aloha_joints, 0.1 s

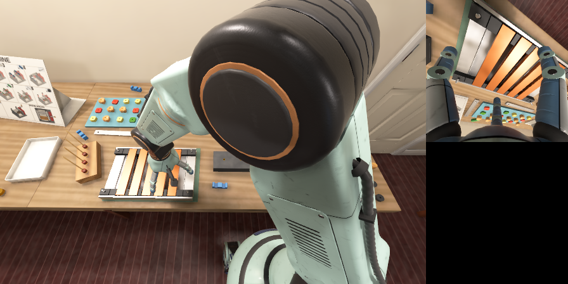R joints -51 28 114 -5 31 -34, 295 372 103, 5 7 -100, 2 100 8, 142, tips 0 -82 147, 71 41 147, -72 41 147. Torso joints 321. Base. Head 0 57. Camera 38 210 696, 54 0 -84, 0 -100 0
[-0.893, 0.486, 1.983, -0.086, 0.542, -0.588, 1.00, 0.000, -0.082, 0.147, 0.071, 0.041, 0.147, -0.072, 0.041, 0.147, 0.321, 0.000, 0.000, 0.000, 0.001, 1.002]

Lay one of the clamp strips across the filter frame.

[-0.869, 0.458, 2.012, -0.079, 0.539, -0.618, 0.93, 0.000, -0.071, 0.147, 0.061, 0.035, 0.147, -0.062, 0.035, 0.147, 0.321, 0.000, 0.000, 0.000, 0.002, 1.001]
